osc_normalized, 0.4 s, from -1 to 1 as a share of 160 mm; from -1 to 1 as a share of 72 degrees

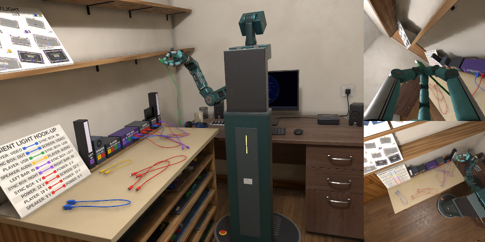R 31 535 1329, -88 48 -7, 14 11 -98, 1, tips 0 -9 151, 8 4 149, -7 4 149. Base. Camera -1680 -336 1426, 88 41 -25, 40 -91 -9

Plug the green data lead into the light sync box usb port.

[-0.003, 0.001, -0.002, 0.000, 0.000, 0.000, 1.00, 0.000, 0.000, 0.000, 0.000, 0.000, 0.000, 0.000, 0.000, 0.000, -0.612, -0.002, 0.004]
